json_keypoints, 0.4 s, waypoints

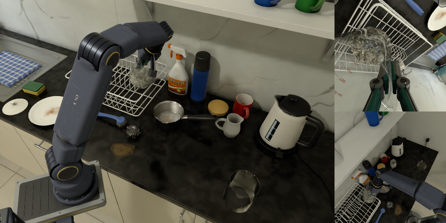R 408 357 1142, -29 50 -82, -95 -2 32, 3. Camera 257 -434 1700, 23 66 -72, 95 -32 1
{"arm": {"points": [442.9, 297.0, 1240.3, 419.0, 356.9, 1138.5, 396.9, 356.3, 1146.0]}}

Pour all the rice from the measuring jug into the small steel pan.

{"arm": {"points": [460.8, 291.6, 1213.9, 443.1, 377.8, 1131.7, 425.0, 380.2, 1140.6]}}
